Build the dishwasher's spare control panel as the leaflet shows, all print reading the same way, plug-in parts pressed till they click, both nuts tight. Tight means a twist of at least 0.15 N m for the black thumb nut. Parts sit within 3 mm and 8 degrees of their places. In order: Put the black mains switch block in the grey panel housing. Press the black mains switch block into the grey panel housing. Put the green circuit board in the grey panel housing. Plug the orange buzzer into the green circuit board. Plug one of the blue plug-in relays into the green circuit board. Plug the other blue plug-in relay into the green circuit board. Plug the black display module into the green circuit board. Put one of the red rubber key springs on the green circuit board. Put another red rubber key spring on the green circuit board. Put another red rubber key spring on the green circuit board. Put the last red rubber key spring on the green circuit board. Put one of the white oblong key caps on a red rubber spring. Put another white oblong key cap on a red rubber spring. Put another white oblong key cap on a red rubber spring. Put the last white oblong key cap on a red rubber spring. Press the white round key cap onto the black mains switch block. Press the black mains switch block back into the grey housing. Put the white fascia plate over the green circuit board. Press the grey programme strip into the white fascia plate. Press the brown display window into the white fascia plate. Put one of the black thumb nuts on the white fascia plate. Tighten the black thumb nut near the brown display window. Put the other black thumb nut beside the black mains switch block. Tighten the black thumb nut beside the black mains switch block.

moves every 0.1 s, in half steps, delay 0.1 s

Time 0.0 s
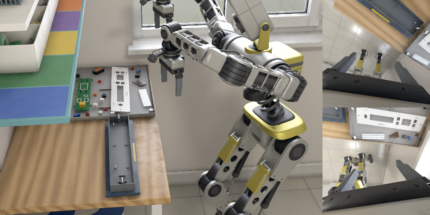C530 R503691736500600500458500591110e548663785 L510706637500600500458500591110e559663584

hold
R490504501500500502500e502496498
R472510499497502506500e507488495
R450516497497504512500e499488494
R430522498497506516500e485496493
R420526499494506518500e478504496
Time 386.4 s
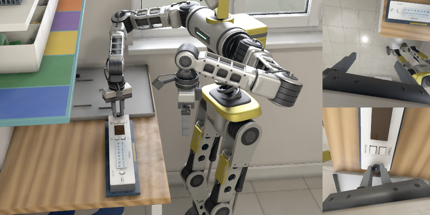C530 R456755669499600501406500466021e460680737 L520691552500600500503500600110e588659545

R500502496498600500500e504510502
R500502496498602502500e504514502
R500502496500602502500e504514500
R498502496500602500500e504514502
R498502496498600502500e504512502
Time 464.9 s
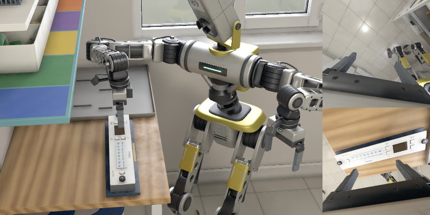C530 R465724614500600500491500600108e439687678 L594721547500600500448500585110e655688579

hold
hold
hold
hold
hold
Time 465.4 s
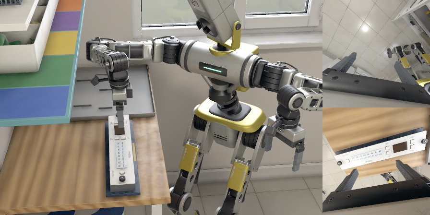C530 R465724613500600500491500600108e439687678 L594721547500600500448500585110e655688579

hold
hold
hold
hold
hold
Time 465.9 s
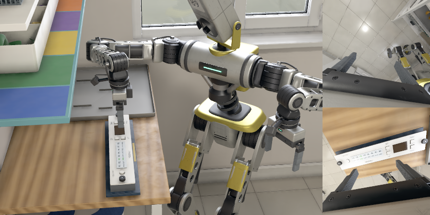C530 R465724613500600500491500600108e439687678 L594721547500600500448500585110e655688579

done
